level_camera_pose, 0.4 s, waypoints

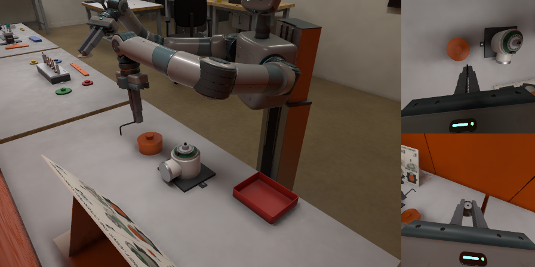R -472 337 1192, -44 56 -71, -85 0 53, 22. L -221 502 915, 6 99 -11, 70 -12 -70, 4. Base. Camera 665, 0 52 85, 100 0 0
R382584548456556429415500553022 L445626479506599489570488430004 B500500500

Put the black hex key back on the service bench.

R382584548456556429415500553000 L425638500509587452534452419000
